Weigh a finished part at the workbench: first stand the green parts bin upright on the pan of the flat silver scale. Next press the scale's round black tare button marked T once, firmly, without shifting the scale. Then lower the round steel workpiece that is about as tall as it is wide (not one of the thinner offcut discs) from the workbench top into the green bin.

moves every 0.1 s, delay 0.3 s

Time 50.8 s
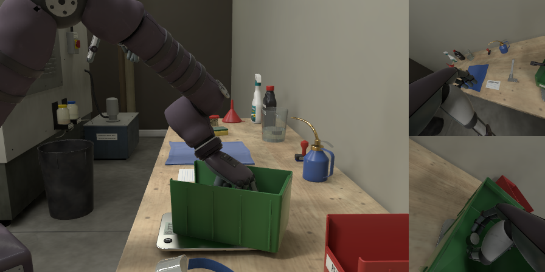C513 R518591444500600500593500462032t514518639i524565640m506566640r491535560l477534554e445480398 L443506495500600500430500429114t515524637i521391641m504391641r487390636l472389618e335468494

R499471500r500500502l500499502
R499459500l500499501
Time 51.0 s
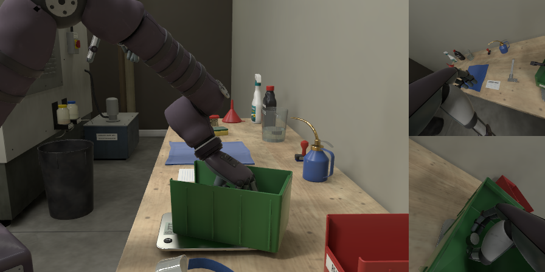C513 R518591444500600500593500462033t514518639i524566640m506566640r491533566l478533558e445480398 L443506495500600500430500429114t515524637i521391641m504391641r487390636l472389618e335468494

R498449500
R498443500
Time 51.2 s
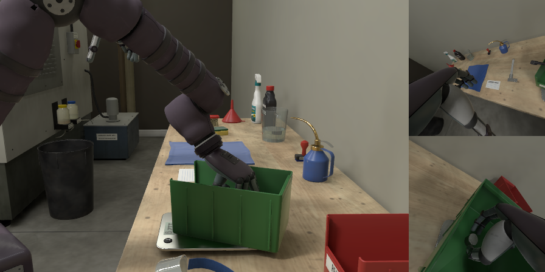C513 R518589444500600500593500462033t515518639i524566640m506566640r491532569l478532562e444479397 L443506495500600500430500429114t515524637i521391641m504391641r487390636l472389618e335468494

R498440500
R497439501
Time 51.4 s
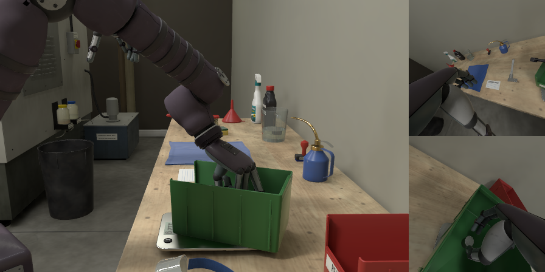C513 R518583444500600500593500462034t515517639i524566640m507567640r491532570l478532562e442478395 L443506495500600500430500429114t515524637i521391641m504391641r487390636l472389618e335468494

R495440502
R491444503t500488500i500513500m500512500
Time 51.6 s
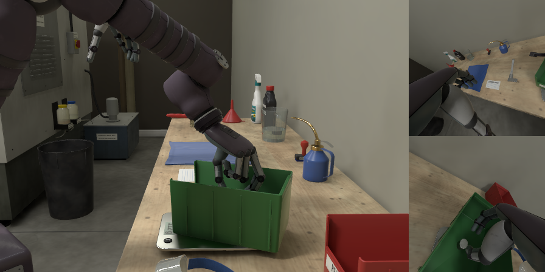C513 R518573444500600500593500462034t515517639i524566640m507567640r491532570l478531563e438475393 L443506495500600500430500429114t515524637i521391641m504391641r487390636l472389618e335468494

R488450503t500487500m500513500
R487461504
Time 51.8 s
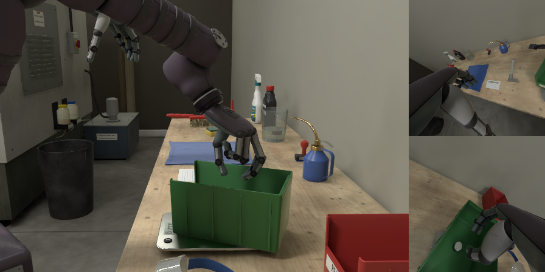C513 R518563444500600500593500462034t515517639i524566640m507567640r491532570l478531563e434473390 L443506495500600500430500429114t515524637i521391641m504391641r487390636l472389618e335468494

R489472503i500503500
R492483502
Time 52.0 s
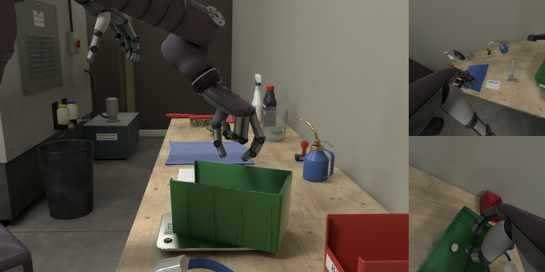C513 R517553445500600500593500462041t515514640i524570640m507570640r491532570l478531563e431472389 L443506495500600500430500429114t515524637i521391641m504391641r487390636l472389618e335468494

R495491501
hold
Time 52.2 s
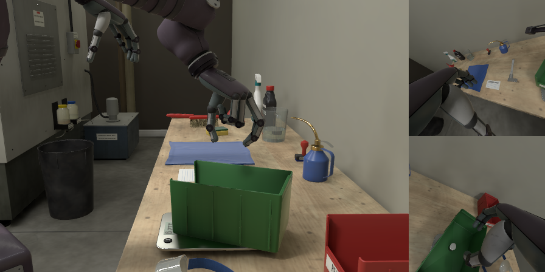C513 R515545445500600500593500462059t515505639i524578640m507579640r491532570l478531563e429471388 L443506495500600500430500429114t515524637i521391641m504391641r487390636l472389618e335468494

hold
R499499500
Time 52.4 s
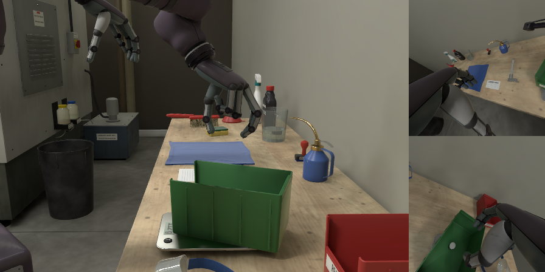C513 R513542446500600500593500462060t515505639i524579640m507580640r491532570l478531563e428470387 L443506495500600500430500429114t515524637i521391641m504391641r487390636l472389618e335468494

hold
hold
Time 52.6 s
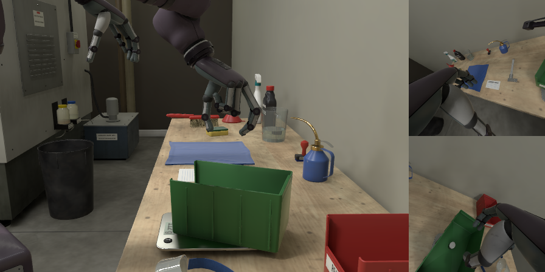C513 R513541446500600500593500462060t515505639i524579640m507580640r491532570l478531563e428470387 L443506495500600500430500429114t515524637i521391641m504391641r487390636l472389618e335468494

hold
hold
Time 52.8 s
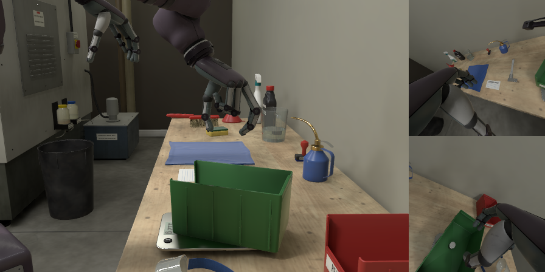C513 R513541446500600500593500462060t515505639i524579640m507580640r491532570l478531563e428470387 L443506495500600500430500429114t515524637i521391641m504391641r487390636l472389618e335468494

hold
hold
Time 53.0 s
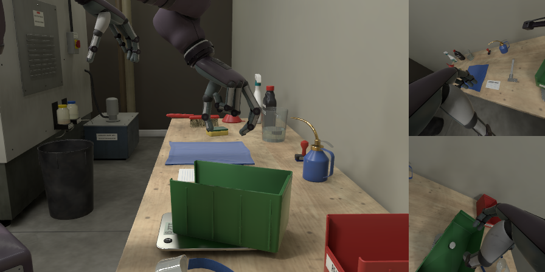C513 R513541446500600500593500462060t515505639i524579640m507580640r491532570l478531563e428470387 L443506495500600500430500429114t515524637i521391641m504391641r487390636l472389618e335468494

hold
hold
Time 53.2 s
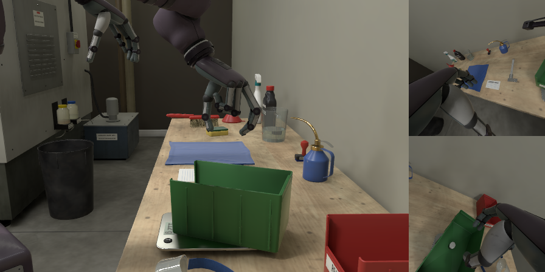C513 R513541446500600500593500462060t515505639i524579640m507580640r491532570l478531563e428470387 L443506495500600500430500429114t515524637i521391641m504391641r487390636l472389618e335468494

hold
hold
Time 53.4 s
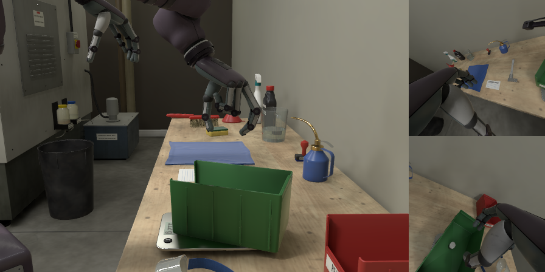C513 R513541446500600500593500462060t515505639i524579640m507580640r491532570l478531563e428470387 L443506495500600500430500429114t515524637i521391641m504391641r487390636l472389618e335468494

done
